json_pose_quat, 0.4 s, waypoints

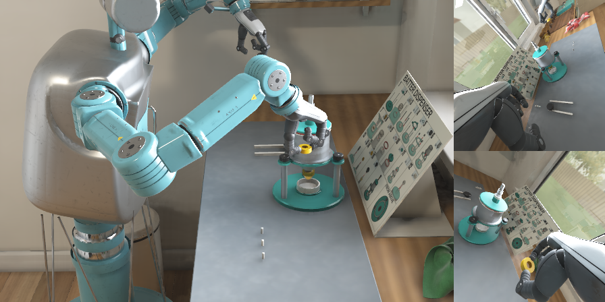R 557 -333 263, 0 -1 -100, 86 50 -1, 12, tips 18 28 107, 18 65 108, 7 45 62. L 449 289 271, 0 0 -100, -76 65 0, 25, tips 17 -19 107, 16 -74 108, 6 -44 74. Base. Camera 448 -1522 865, -4 89 -45, 100 3 -3
{"right": {"position": [0.557, -0.333, 0.263], "rotation": [0.001, 0.499, 0.867, -0.005], "gripper": 0.012, "thumb": [0.018, 0.028, 0.107], "index": [0.018, 0.065, 0.108], "middle": [0.007, 0.045, 0.062]}, "left": {"position": [0.449, 0.289, 0.271], "rotation": [0.001, -0.421, 0.907, 0.002], "gripper": 0.025, "thumb": [0.017, -0.019, 0.107], "index": [0.016, -0.074, 0.108], "middle": [0.006, -0.044, 0.074]}, "base": [0.000, 0.000, 0.000]}

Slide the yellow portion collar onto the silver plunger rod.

{"right": {"position": [0.569, -0.253, 0.302], "gripper": 0.000, "thumb": [0.017, 0.030, 0.105], "index": [0.019, 0.060, 0.106]}, "left": {"position": [0.449, 0.290, 0.271], "middle": [0.006, -0.044, 0.073]}}
